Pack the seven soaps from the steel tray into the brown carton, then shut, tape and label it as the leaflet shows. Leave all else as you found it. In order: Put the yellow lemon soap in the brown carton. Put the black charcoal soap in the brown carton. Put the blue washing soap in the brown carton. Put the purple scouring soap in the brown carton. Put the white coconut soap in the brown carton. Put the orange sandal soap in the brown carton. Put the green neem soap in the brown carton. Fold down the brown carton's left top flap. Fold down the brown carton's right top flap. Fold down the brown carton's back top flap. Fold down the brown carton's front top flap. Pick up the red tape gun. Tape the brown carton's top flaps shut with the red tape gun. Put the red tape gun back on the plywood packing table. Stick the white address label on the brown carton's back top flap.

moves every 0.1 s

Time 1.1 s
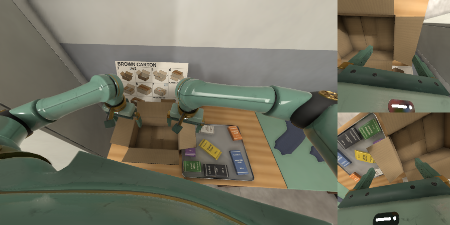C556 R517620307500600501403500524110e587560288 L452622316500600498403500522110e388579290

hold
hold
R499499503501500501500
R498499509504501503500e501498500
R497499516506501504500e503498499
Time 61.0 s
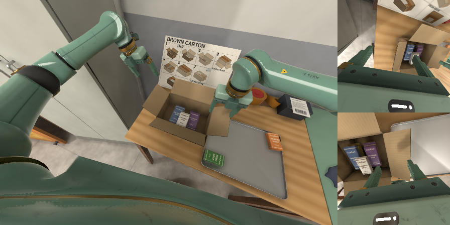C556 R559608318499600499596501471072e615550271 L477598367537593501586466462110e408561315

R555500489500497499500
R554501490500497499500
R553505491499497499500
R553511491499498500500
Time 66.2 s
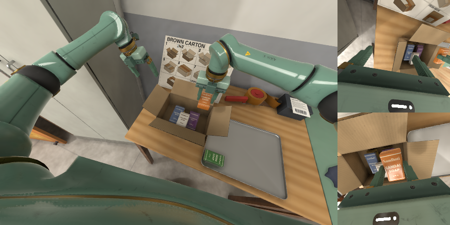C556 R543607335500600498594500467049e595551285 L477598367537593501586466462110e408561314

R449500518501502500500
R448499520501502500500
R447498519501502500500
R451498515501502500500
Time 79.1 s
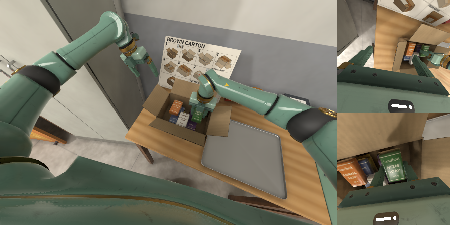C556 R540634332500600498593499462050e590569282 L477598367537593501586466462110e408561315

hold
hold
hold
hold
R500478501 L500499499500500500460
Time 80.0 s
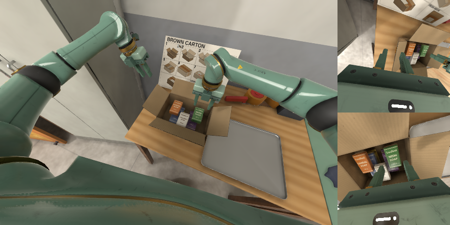C556 R541612332499600499592501460038e594558284 L477598367537593501586466462025e408561315

R511472489497518507460 L500499499500500500466
R515484487495525509478
R516489486495529511500
R517494486495531512500
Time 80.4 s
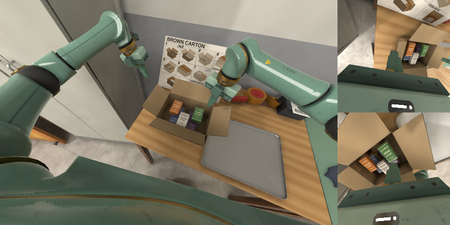C556 R547606327484599496570509429000e603560278 L477598367537593501586466462000e408561315

R518497485495531512500
R518498484494531512500
R518499484494531512500
R519499485495531512500 L500500500
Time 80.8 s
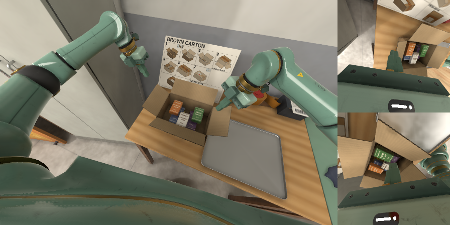C556 R554605320465594501529512405000e613568265 L477598367537593501586466462000e408561315

R519498486495530512500
R519497486495530512500e514521462
R519498487495531512500 L500501497499500501500
R520500488495531512500 L503513487495500503500
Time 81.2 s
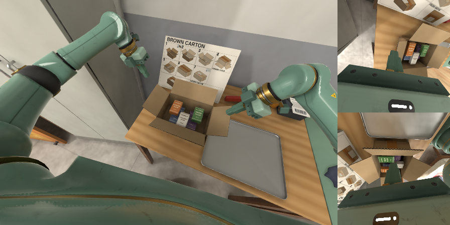C556 R562604315452587514482506402000e620577249 L477599366536593500586466463000e408561315

R520504488495528511500 L507525477490501504500
R523516488497517507500 L507533477490501504500
R524527488 L505533484494500503500
R515534491500501500500 L503532492497500501500
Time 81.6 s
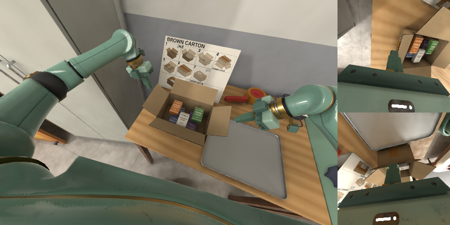C556 R572612310449583521462500408000e623582233 L480612358532594489588466466000e410566314

R503533496 L503527497
R489514503 L510508495
R478492508 L518488490
R474481510 L524477488
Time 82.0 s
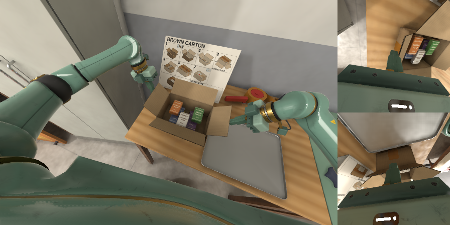C556 R566616312449583522462501408000e621585234 L485613355532594488588466466000e413568314

R474480510 L527478487
R472482511 L530481487
R471484512 L532485486
R469488513 L533491486
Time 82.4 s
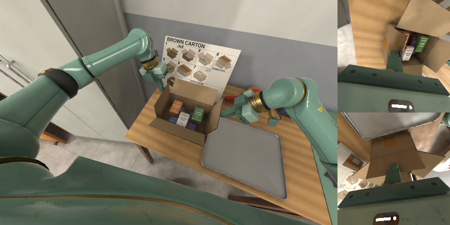C556 R554609317449584521462501408000e616585244 L498607350532594488588466466000e418566317

R469495513 L532499486
R473506511 L530510487
R479517509 L526520489
R486525505 L520528491
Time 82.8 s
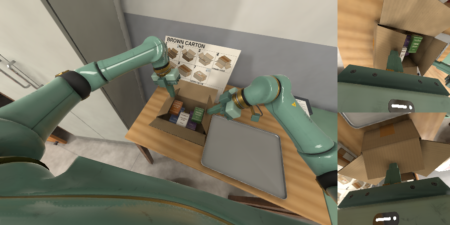C556 R544613322449583521462501408000e610588253 L510612345532594488588466466000e427568319

R492530501 L514531494
R496528500 L507529496
R499522500 L503524497500500501540
R500513500 L505515497500500507540
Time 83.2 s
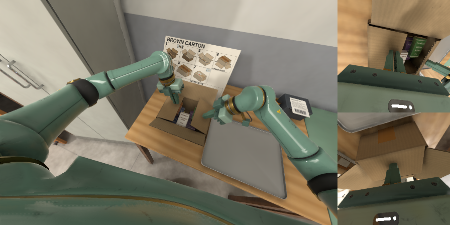C556 R542622322449583522462501408000e607592251 L514622343531594488588467466021e431574317

L511508496499500513540
L515503495499501515540
L518501493498501515540
L517502494498501514535
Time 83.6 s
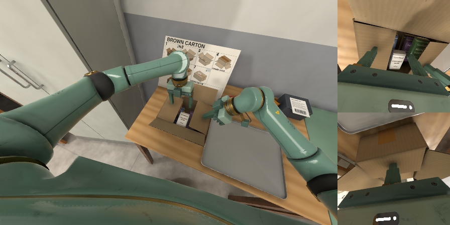C556 R542623322449583522462501408000e606593250 L521623340510598485593485466100e445570320

R501503500 L519502492498502512500
L519503492497502512500
L523502490497501510500
L518502492498501506500
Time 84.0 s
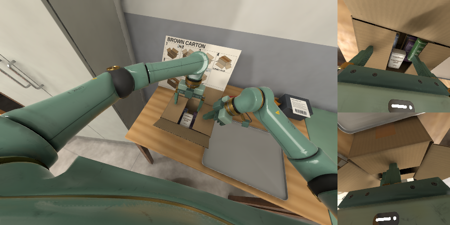C556 R543623322450584521462501408000e606592250 L527624338491598483593502464108e463565318

hold
hold
hold
hold
hold
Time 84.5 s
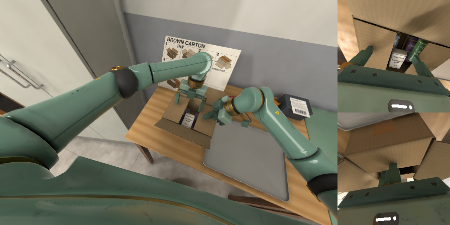C556 R543623322449584522462501408000e606593250 L528624337490598483593503464109e466564318

R510480494500501500500
R519461487499502501500
R516456476497503502500
R505464465493502503500
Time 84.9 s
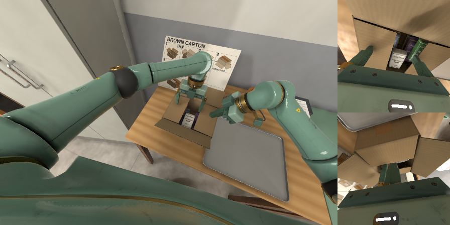C556 R548611317449583521459499409000e612588248 L528624337491598483593503464109e466564318

R489477456488501504500 L502501497
R477488450485500506500e498507492
R472496446483500507500
R472500446484500507500
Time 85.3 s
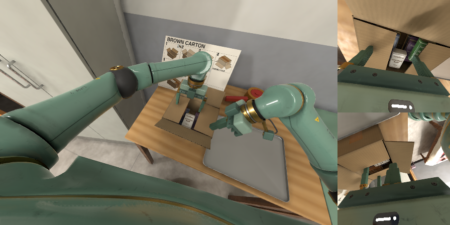C556 R540605297443582506459478411000e613589244 L528624337491598483593502464109e466564318

R473510450487499506500
R476521457490499504500 L502502497
R485530475
R496531494
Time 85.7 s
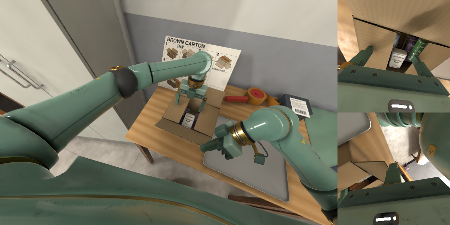C556 R530613280438579495461464415000e610596235 L528624337491598483593502464109e466564318

R505513511501500500500
R510491522504500498500
R514481532508501496500
R516482536511501495500
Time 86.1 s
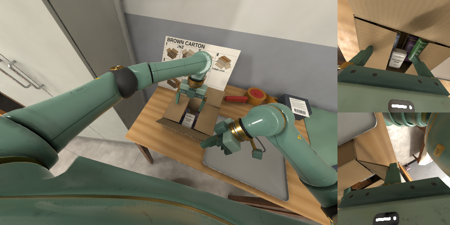C556 R533612287440580498461468414000e611595240 L528624338491598484594502465109e466564318

R517487538512501495500
R517491539512500495500
R516497538512500495500
R515502536512500495500
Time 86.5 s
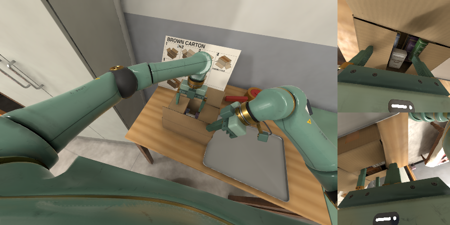C556 R539607301446584511459486410000e612589246 L528624337491598483593502464109e466564318

R514510533511501495500
R512519529510501495500
R509525521507500497500
R507527513 L503497497498501498460
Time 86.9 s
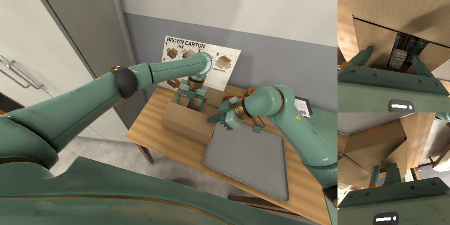C556 R544615313451585521459499409000e611590246 L528625337490598484593503464109e466564318

R504526506 L510479500498502498460
R502522501 L516461506499503499462
R501513498 L521456512502503498500
R500506497 L522462518506503497500
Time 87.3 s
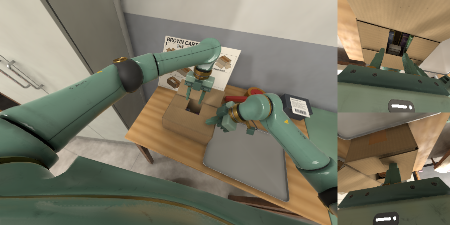C556 R545623315451584523459501409000e610593244 L534612339492598484592501461050e472557317

L521477526511501495500
L519490534515500493500
L518497538517500492500
L518499540518500492500
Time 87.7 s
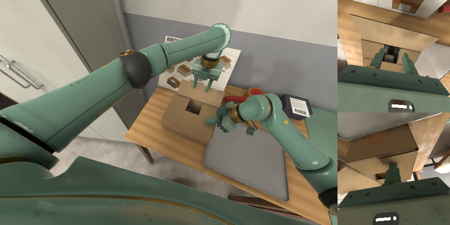C556 R545623315451584523459501409000e610593243 L543605352501600502592500460050e479552315

L517502538519500491500
L515505534519500491500
L512511528518500492500
L509517522516500493500
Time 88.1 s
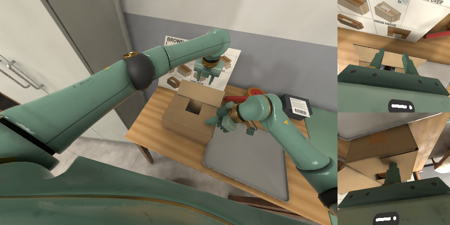C556 R545623315451584523459501409000e610593243 L549608366512596527592500460050e480553314

L505526512510500495500
L500530502
L494514489498500501500e489506504
L489492479493500503500
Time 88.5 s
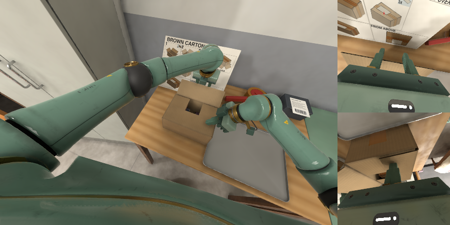C556 R545623314451584523459501409000e610593243 L550616368515593534592499461050e477558314

L486483471488501505500
L485485467485501507500
L484487466483501508500
L484487466483500508500
